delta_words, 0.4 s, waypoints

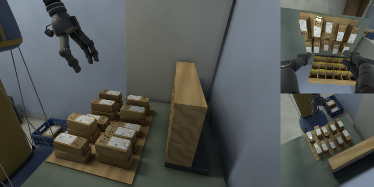R -210 170 573, 39 92 -7, 18 -1 98, 98, tips 0 -61 176, 15 59 178, -15 59 178. Base. Camera 503, 1 47 88, 100 -2 0

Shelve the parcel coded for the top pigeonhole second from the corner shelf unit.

R left 11 down 52 away 55 tipnear 2 tipright 7 close 8t500504500i500494500m500494500 B500500500
